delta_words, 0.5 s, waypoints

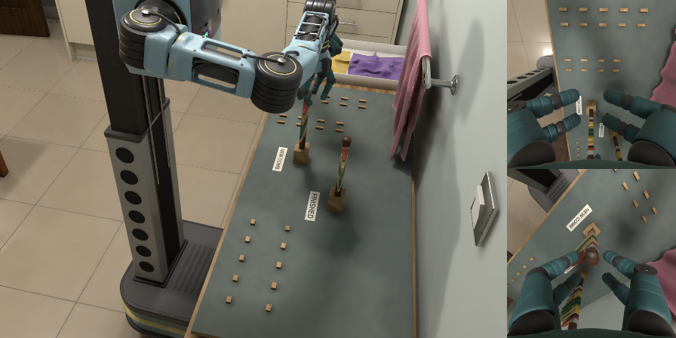R 165 729 1126, 1 100 -2, 81 0 59, 31, tips 18 -24 130, 19 24 131, -19 24 131, -19 -24 131. L 194 729 1315, 0 100 0, 98 0 -22, 26, tips 19 21 109, 19 -21 109, -19 -21 109, -19 21 109. Base. Camera 976, 1 66 75, 100 -2 0

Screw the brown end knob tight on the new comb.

R right 6 up 2 away 20 tipnear 1 ccw 70 tipleft 1 close 1i500500500m500499499r500500500 L right 0 tipaway 0 open 1t500500500i500500500m500500500r500500500 B500500500
